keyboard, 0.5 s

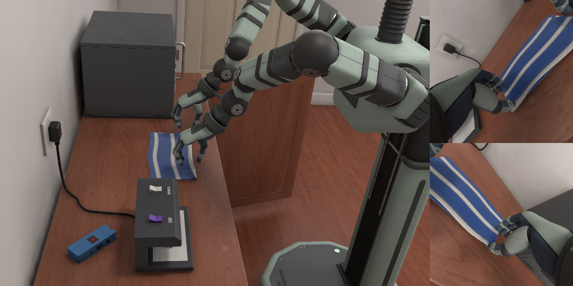R -33 662 1223, -2 100 0, -100 -2 -8, 30, tips 13 18 104, 18 61 106, 3 61 106, -11 61 102. L -14 661 1032, -1 100 0, 100 1 7, 30, tips 13 -17 105, 18 -60 105, 3 -60 106, -10 -61 102. Camera 1512, 4 51 86, 100 -8 0

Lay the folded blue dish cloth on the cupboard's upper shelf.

R> r2 x1 L> a1 r2 w1 l1 x1
